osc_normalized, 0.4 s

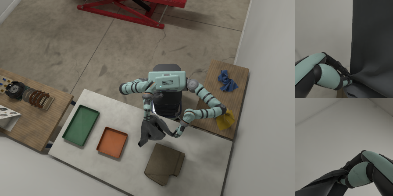R 551 -110 653, 82 -7 -57, 57 -5 82, 0, tips 12 34 105, 18 40 105, 3 40 105. L 578 55 274, 26 -52 -81, -94 7 -34, 0, tips 14 -34 104, 17 -45 105, 3 -38 106. Base. Camera 770 -8 1580, -35 -11 -93, -5 99 -10

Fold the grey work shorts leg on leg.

[0.000, 0.000, 0.000, 0.000, 0.000, 0.000, 1.00, 0.000, 0.000, 0.000, 0.000, 0.000, 0.000, 0.000, 0.000, 0.000, 0.000, 0.000, 0.000, 0.000, 0.000, 0.000, -0.33, -0.031, 0.420, 0.135, 0.012, -0.348, 0.082, -0.019, -0.339, 0.054, 0.000, 0.000, 0.000]
